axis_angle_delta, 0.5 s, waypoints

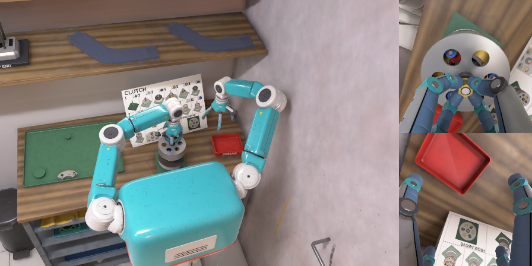R 496 -357 192, 0 1 -100, 31 95 1, 126, tips 0 -73 123, 72 0 123, 0 72 123, -72 0 123. L 426 -100 187, 0 1 -100, 38 92 1, 11, tips 0 12 123, 13 0 123, 0 -13 123, -13 0 123. Base. Camera -641 273 1555, 59 -28 -75, -34 -94 9

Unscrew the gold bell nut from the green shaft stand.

right position: 0.0 0.0 0.0; rotation: 0.81 0.53 0.27 0.6; index: 0.0 0.0 0.0; ring: 0.0 0.0 0.0
left position: 0.0 -0.1 -0.1; rotation: 0.00 0.02 1.00 11.7; gripper: 0.0; thumb: 0.0 -1.6 -0.9; index: -2.1 0.0 -1.2; middle: 0.0 2.0 -1.2; ring: 2.1 0.0 -1.3
base: 0.0 0.0 0.0
